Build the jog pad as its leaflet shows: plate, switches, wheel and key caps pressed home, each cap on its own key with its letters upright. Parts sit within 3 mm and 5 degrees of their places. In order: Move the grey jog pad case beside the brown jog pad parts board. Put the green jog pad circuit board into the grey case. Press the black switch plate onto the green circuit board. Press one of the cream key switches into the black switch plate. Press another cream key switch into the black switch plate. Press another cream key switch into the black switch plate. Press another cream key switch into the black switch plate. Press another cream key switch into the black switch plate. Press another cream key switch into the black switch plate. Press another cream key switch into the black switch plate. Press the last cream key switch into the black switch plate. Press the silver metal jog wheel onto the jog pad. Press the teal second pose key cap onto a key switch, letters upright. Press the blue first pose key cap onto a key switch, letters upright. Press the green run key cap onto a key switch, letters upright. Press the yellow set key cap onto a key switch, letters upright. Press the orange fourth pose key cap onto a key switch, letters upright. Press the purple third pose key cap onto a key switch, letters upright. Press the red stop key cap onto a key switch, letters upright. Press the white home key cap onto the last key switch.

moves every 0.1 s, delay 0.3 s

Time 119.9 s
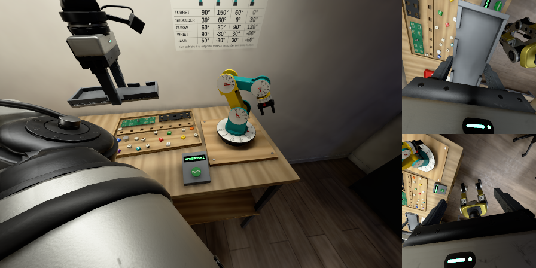C543 R573490288500600500571500430110e560466223 L450545332500600500522500402071e398501282 E545543

L500537499
L500537499
L500538499
L500538499
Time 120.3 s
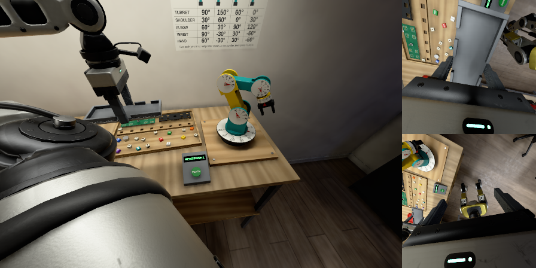C543 R573490288500600500571500430110e560466223 L449561332500600500520500402071e397504283 E545543

L500537499
L500537499
L500537499
L501537500
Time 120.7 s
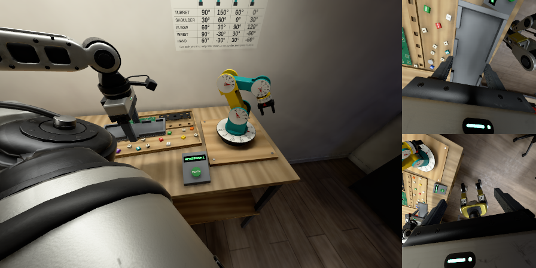C543 R573490288500600500571500430110e560466223 L449578332500600500520500402071e397505286 E545543

L501537500
L500537499
L500537499
L500537500
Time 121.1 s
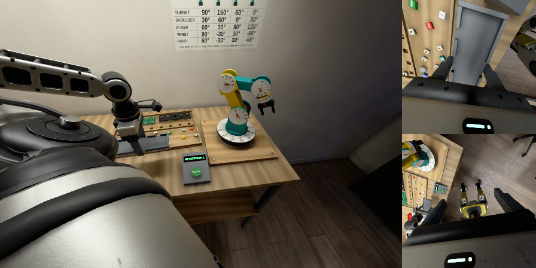C543 R573490288500600500571500430110e560466223 L450596332500600500520500402071e398507294 E545543

L500534500
L500529499e505516517
L500520499
L500512500
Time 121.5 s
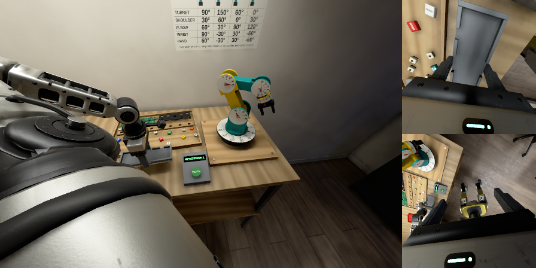C543 R573490288500600500571500430110e560466223 L450611332500600500520500402071e400511301 E545543

L499505499
L500502500
L501500500
L501500500
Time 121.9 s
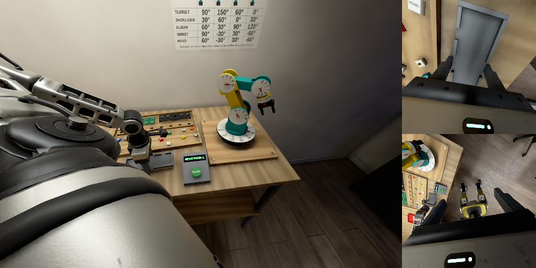C543 R573490288500600500571500430110e560466223 L449620332500600500520500402071e402516308 E545543

hold
hold
hold
L500500499500500500512
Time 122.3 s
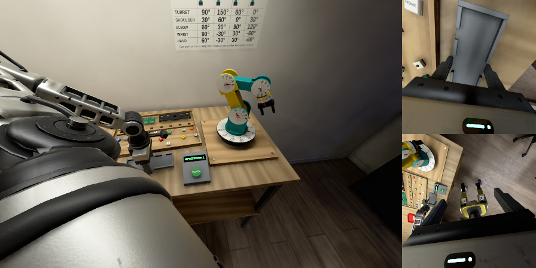C543 R573490288500600500571500430110e560466223 L450620332500600500520500402071e402516308 E545543

hold
hold
hold
L500496500
L500490500
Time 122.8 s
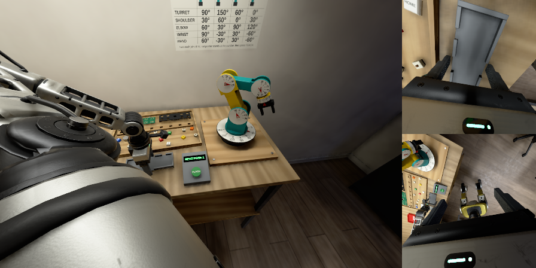C543 R573490288500600500571500430110e560466224 L449620332500600500520500402083e402516309 E545543

L499479501
L499468502500499500500
L496464509500494500500
L491470519500487500500
L484480532500479500460e497501494
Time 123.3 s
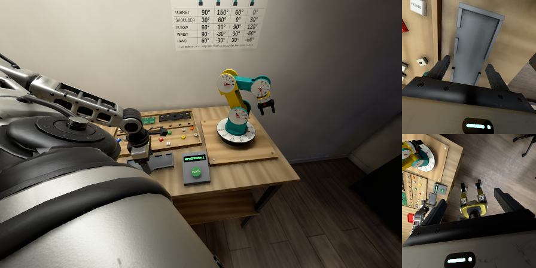C543 R573490288500600500571500430110e560466223 L449614332500600500520500402083e400512304 E545543

L478491545500471500460e499508504
L473498554500465500460e503512514
L471500558500462500479e505515519
L471500559500461500500
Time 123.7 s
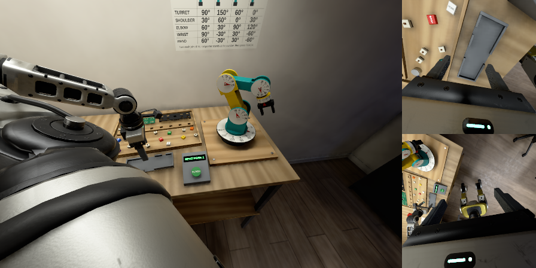C543 R573490288500600500571500430110e560466223 L444603342500600500542500409056e399512301 E545543

L471500560500461500500
L470501560500461501500
L470501560501461501500
L472500557501463501500
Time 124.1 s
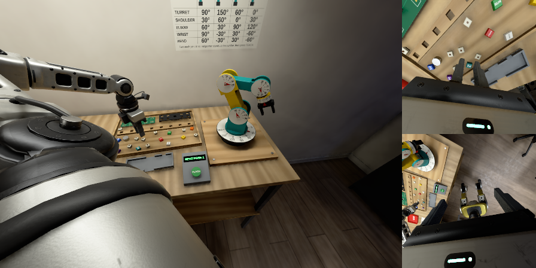C543 R573490288500600500571500430110e560466223 L432603367501600499584499446022e403519310 E545543

L475500550501468501500
L481501539501475501500
L487501525500483501500
L493500514500491501500
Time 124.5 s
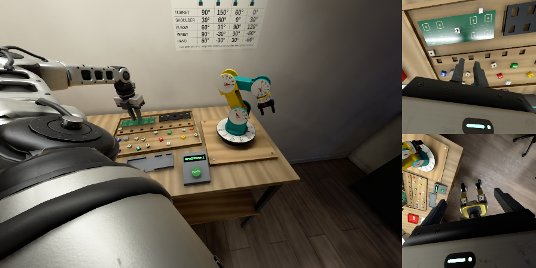C543 R573490288500600500571500430110e560466223 L420603391501600499600499498022e412530324 E545543

L496500506501496501500
hold
hold
hold
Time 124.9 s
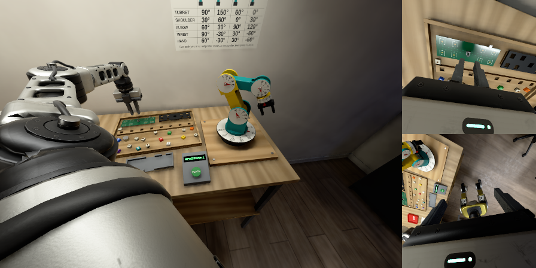C543 R573490288500600500571500430110e560466223 L415603400501600499598499519022e418535330 E545543

L500505500
L499510500
L499512501500501500500
L499512501
